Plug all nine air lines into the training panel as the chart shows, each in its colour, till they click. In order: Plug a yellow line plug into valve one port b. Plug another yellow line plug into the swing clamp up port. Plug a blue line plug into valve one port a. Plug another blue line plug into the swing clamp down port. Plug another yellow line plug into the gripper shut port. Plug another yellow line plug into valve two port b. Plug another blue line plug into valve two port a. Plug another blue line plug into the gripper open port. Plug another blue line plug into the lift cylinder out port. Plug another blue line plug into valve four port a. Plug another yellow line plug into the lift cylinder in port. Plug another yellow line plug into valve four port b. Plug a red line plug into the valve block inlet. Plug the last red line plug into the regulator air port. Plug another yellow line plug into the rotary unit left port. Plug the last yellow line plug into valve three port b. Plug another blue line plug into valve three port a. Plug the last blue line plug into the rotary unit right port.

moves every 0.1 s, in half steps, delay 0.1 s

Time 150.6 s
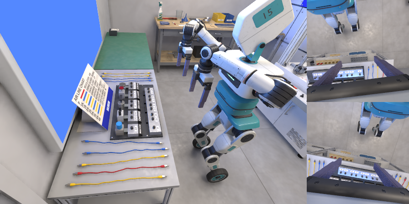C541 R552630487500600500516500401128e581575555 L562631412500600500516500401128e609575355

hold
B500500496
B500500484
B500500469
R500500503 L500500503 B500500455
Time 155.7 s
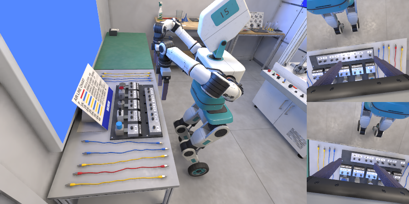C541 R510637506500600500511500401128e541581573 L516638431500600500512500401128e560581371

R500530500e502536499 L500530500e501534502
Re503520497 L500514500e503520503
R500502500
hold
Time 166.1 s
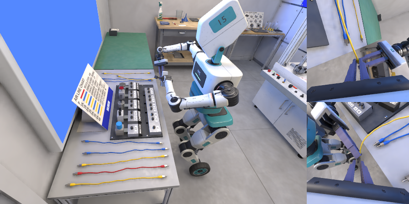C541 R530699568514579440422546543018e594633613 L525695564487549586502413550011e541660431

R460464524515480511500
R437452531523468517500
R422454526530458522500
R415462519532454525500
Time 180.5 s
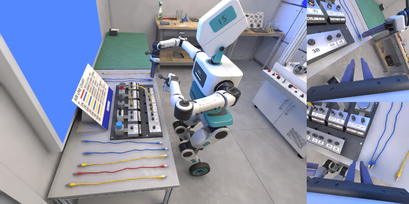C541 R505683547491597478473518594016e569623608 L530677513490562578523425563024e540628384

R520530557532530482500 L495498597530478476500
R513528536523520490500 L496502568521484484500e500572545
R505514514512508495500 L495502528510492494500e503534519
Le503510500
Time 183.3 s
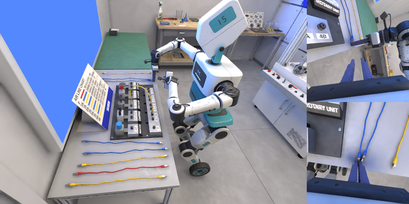C541 R508701558500600500488500599004e565625607 L529677531487549586503413550024e537646398

R535472506482476489500 L495508515
R527476506475464484500 L496514522
R507488502470458481500 L494518529
R497496500464458481500 L491520532e497510532
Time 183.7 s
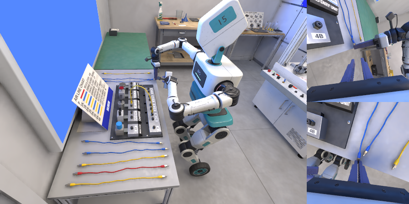C541 R513696559508599489472513595004e570625609 L529679534487549586503413550024e537647401

R496496498463458485500e475496490 L494518535e497508532
R503496503459460493500 L495520537e499512535
R512498511456464504500 L496522538e502516538
R538506528456470517500 L496524541e503516540
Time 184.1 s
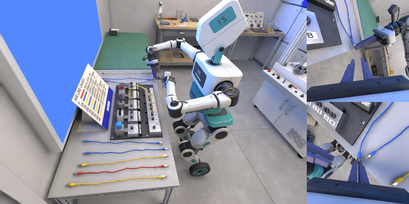C541 R513695560527589464445545570004e566625607 L527684543488549586503413550024e536649409

R560510538457476527500 L496524544e503514543
R570516534464482532500 L497522542e504514541
R565520525475488530500 L498520537e505512539
R539512514487494519500 L497512521e503506521
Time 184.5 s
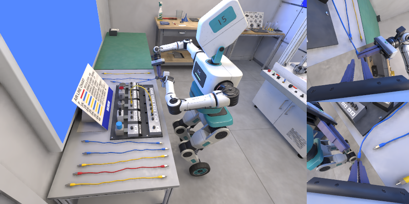C541 R526698567517580443426548546004e585629613 L526689553488549586503413550024e537652418

Le501502507
R500500500500498500500
R500500500
L500500500
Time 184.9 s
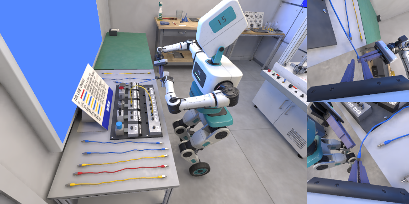C541 R529699568513579440422546543004e593630613 L526690554487549586503413550024e537653421

hold
hold
L497510521
L495520539
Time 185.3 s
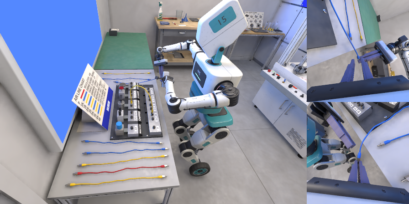C541 R529699568513579440422546543004e593630613 L526690555487549586503413550024e537653421

L496524546e508506549
L493522541e509502543
L497514524e507504526
Le502502509
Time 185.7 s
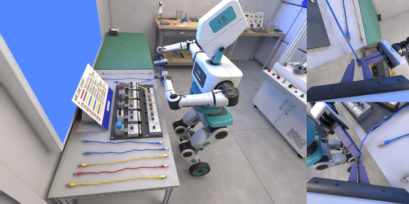C541 R529699568513579440422546543004e593630613 L525695564488549586503413550024e539654430

hold
L499498498500498500476
hold
hold
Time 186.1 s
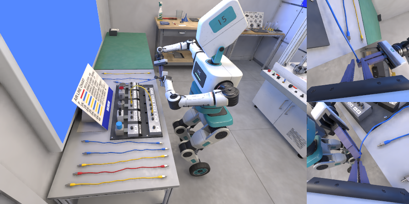C541 R529699568513579440422546543004e593630613 L525695564487549586503413550024e539654431

hold
hold
hold
hold
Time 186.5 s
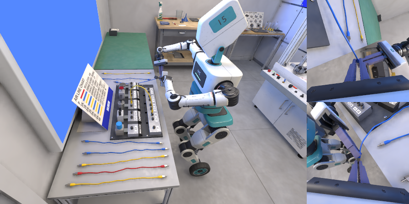C541 R529699568513579440422546543004e593630613 L525695564487549586502413549012e539655431

hold
hold
R500500500500500500514
hold
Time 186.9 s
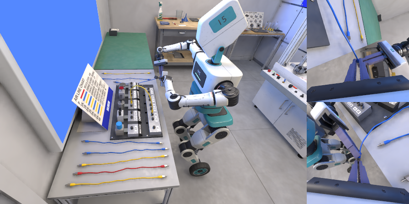C541 R529699568513579440422545543004e594630613 L525695564487549586502413550011e539655431

hold
hold
R488490508504492505505
R465470520511478512500
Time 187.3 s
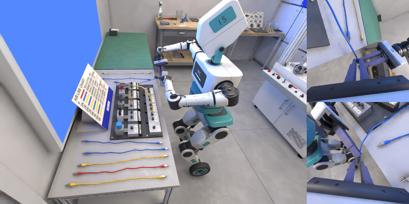C541 R529699568514579441422545543023e593630613 L525695564487549586502413550011e539655431

R446460524516466518500
R434466516521458524500
R427476508524454527500
R426480504524452527500
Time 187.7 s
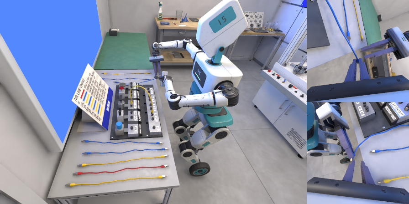C541 R517692572514588456407527524023e583628612 L525695564487549586502413550011e539655431

R425482499524452527500
R425484497525452529500
R424486492524452530500
R424488490522454528500
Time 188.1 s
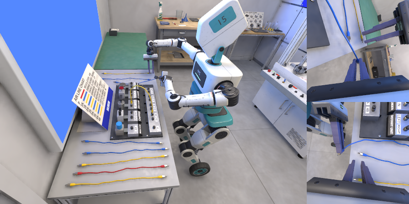C541 R500688572508597477401506491023e569625608 L525695564487549586502413550011e539655431

R423490485522454528500e457484479
R420490482524452530500e459482478
R419488478524452530500e460484476
R417488475522454528500
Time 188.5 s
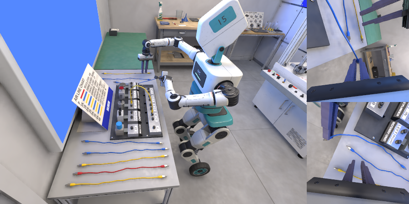C541 R483685568491599494411490455023e559622603 L525695564487549586502413550011e539654431

R413488470522454528500
R409490463524452530500
R404488457522452531500
R398488451522454531500
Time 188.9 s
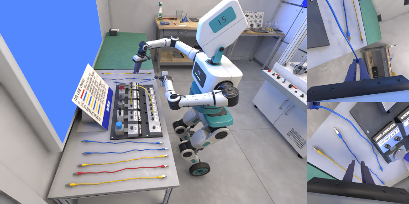C541 R463683561471596504436484425023e549620597 L525695564487549586502413550011e539655431

R393488451521454532500
R390488450521454532500e460500461
R391490455521454532500e463502461
R393494461522454534500
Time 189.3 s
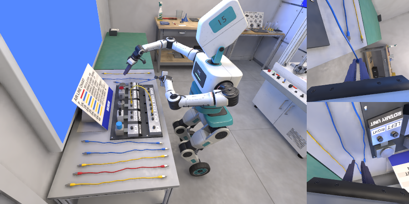C541 R443681551451587505466486407023e540620588 L525695564487549586502413550011e539655431

R407506470521458532500
R428518481518464527500
R454520490512474519500
R480512496506488510500
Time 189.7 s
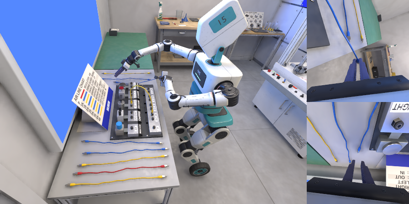C541 R422682544431573498502499400023e534623581 L525695564487549586502413550011e539655431

hold
R501500502 L500500500
hold
hold
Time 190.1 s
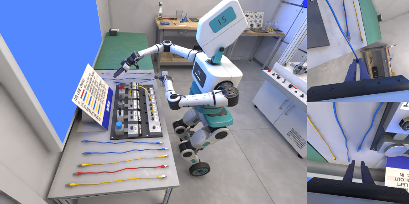C541 R421683544429571497505501400023e534625581 L524695564487549586502413550011e539655431

hold
R500502503
hold
hold
hold
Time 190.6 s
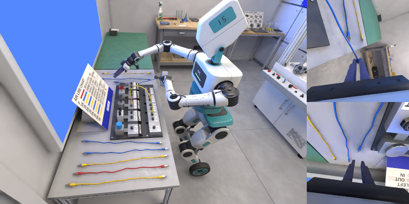C541 R420683544429571497505500400023e534625581 L525695564487549586502413550011e539655431

R507532502
R513564502
R511578501
R506568500
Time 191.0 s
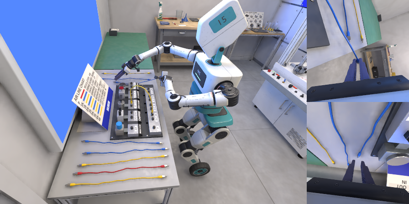C541 R422692544429571497504500400023e534628582 L525695564487549586502413550011e539655431

R502540499
R500512500
hold
R500504500500500500493
hold
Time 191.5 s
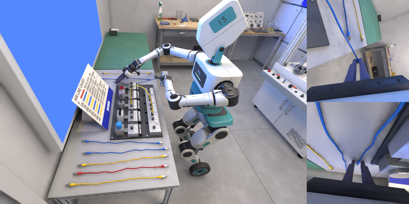C541 R423699544429571497505500400023e534631581 L525695564487549586502413550011e539655431

hold
hold
R500504503500500497493
hold
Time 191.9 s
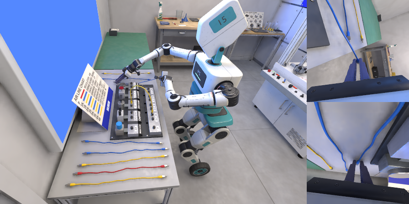C541 R423699544429570497505500400016e534632581 L525695564487549586502413550011e539655431

R500504503500500500495
hold
R500504503500502500495
hold
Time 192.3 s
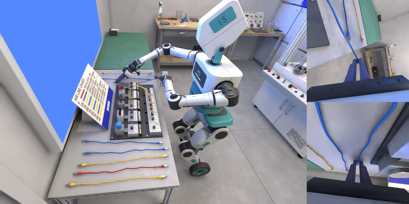C541 R423699544429570496505500400013e534632582 L525695564487549586502413550011e539655431

R500504503502500499500
hold
hold
R511464498496504495500 L498466491497502503500
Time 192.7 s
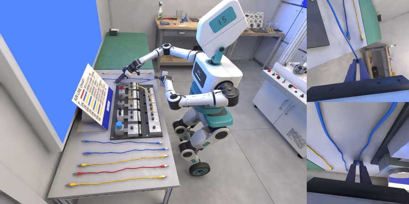C541 R423699544429570496505500400013e534632581 L525695564487549586502413550011e539655431

R523428493489510491500 L497434476495506507500e477442477
R535416477477518486500 L497434439491512511500e471422446
R543434464467524481500 L495454403486514512500e475426418
R542452457465526478500 L495470382485516513500e485434398
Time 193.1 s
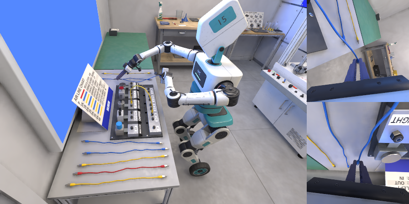C541 R426689543432573496499494400013e536626584 L524686560487551585507415552011e535645425

R540464457465526478500 L499480378485516513500e495438395
R538472456465524478500 L501488377486516512500e507450396
R538476456466524477500 L501490377486516512500e516460398
R536476453468522475500e496488493 L504490377488516513500e526466397
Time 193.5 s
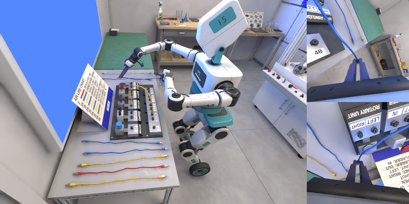C541 R436679533444582486474467409013e536622584 L523679531491559580523423559011e534632402

R536482450466520474500e496488493 L505494376488514513500
R533482450466520474500e496494493 L505494376486514515500
R533484450466520474500 L504494377486514515500
R533484447468520472500 L504490377488512516500
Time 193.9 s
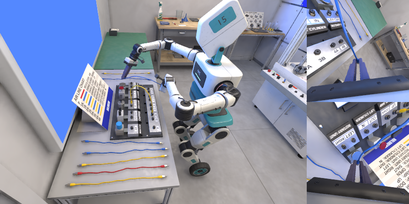C541 R444674522457586473453453425013e535620583 L524677504492565576538432563011e542626380

R532484445469518471500 L502490375489512518500
R532486443468518470500 L499490375489514518500
R532486440468518470500 L498488377487514519500e584492423
R532486437469518468500 L496486378489512521500
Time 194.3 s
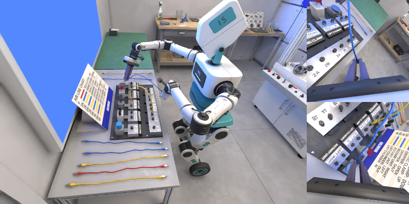C541 R451670510471586458432450446013e533621580 L524674477489570571552443564011e558625359

R531482433471518464500 L491484378489512523500
R532482427471518461500 L486482379487512525500
R531480420473518460500 L478476381485512529500
R531478414477520459500 L465472384485512534500
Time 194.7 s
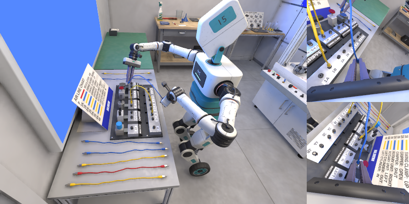C541 R458667495486580442414462467013e530623575 L523670451483573566566459563011e578625345

R528482408480520456500 L451472393486510539500
R526500408484518455500 L432486416485508543500
R521522415490516458500 L424506441485506543500
R510546448494512476500 L449536470490504528500
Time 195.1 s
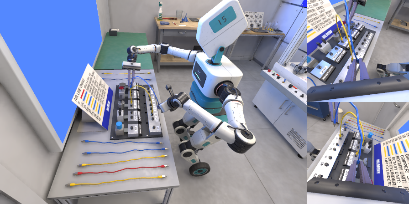C541 R465664476503573431402489484013e524625564 L513665429466572560579487560011e592626340

R504556483499504493500 L484554490495500510500
R501538502 L497538500
hold
hold
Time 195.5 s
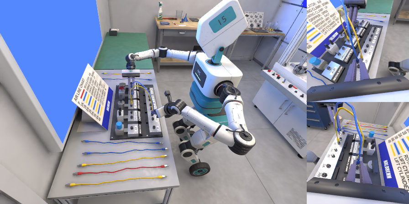C541 R466673469508571430401500489013e523630560 L506673425458571557581500559011e593628340

hold
R497520500 L500520500e499498498
R496538498 L499538498e500502500
R496536498 L497536500
